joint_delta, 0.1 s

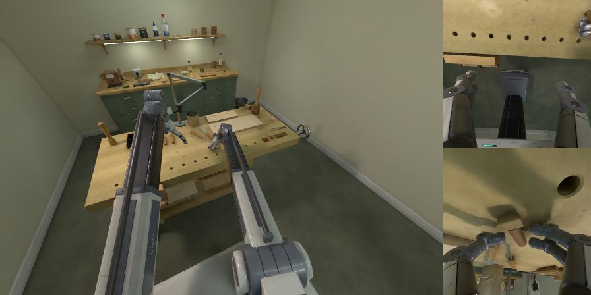R joints 15 83 270 20 -63 -144, 817 -300 9, 43 20 -88, -53 85 -6, 34, tips 0 -26 128, 12 25 130, -12 25 130. L joints -17 109 230 0 -109 107, 639 -11 271, 0 0 -100, 0 -100 0, 126, tips 0 75 145, 12 -74 147, -12 -74 147. Torso joints 715. Camera 38 -33 771, 67 -28 -69, -39 -92 0

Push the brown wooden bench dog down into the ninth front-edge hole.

R500500500500500500499t500501501i500498501m500498501
